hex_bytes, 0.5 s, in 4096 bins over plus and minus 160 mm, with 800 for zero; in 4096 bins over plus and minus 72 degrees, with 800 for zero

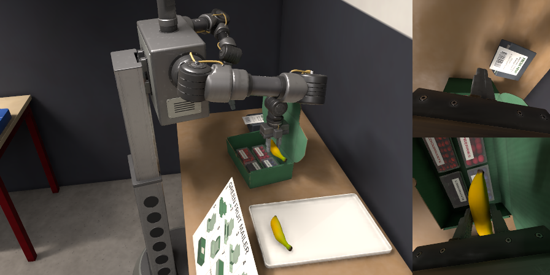R 236 915 1286, 0 100 0, 96 1 27, 33. L 84 883 1610, 20 98 6, 94 -20 27, 0. Base. Camera 1835, -3 55 84, 100 5 0

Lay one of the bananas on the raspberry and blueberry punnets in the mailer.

C0181E8CF8037FA7E8BC5800800800800800800FFF800800800
